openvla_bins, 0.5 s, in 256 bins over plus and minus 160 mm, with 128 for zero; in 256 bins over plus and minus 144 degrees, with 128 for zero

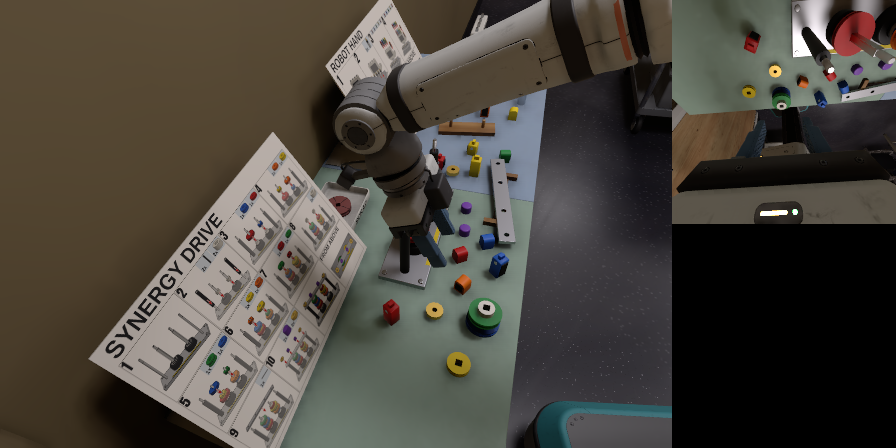R 154 28 576, 52 69 51, 37 -72 59, 52. Camera 638, -12 -67 -73

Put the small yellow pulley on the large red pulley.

146 219 124 128 128 128 121
